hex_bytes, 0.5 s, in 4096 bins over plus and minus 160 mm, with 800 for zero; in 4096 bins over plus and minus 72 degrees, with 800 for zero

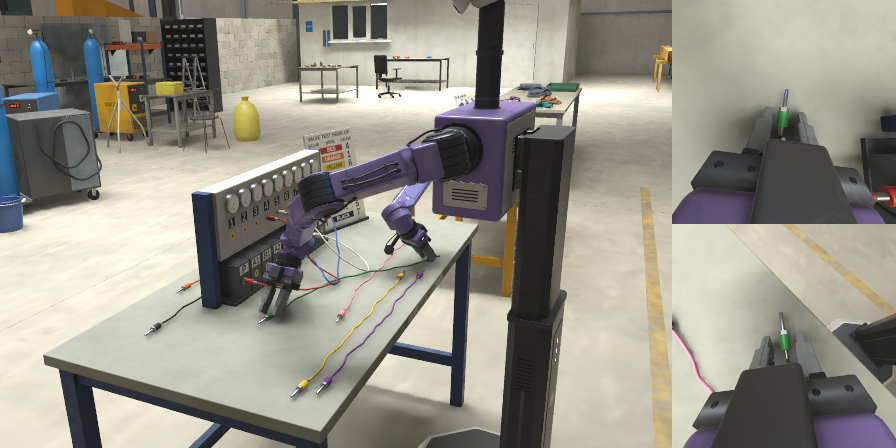R 285 707 1856, 53 77 35, 55 0 -83, 34. L -191 707 1467, -34 77 -54, -84 1 54, 34. Base. Camera 729, -1 30 95, 100 2 0

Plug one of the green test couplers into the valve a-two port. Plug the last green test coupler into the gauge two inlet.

7F880180A7FB807801FFF7F580180C800800800FFF800800800
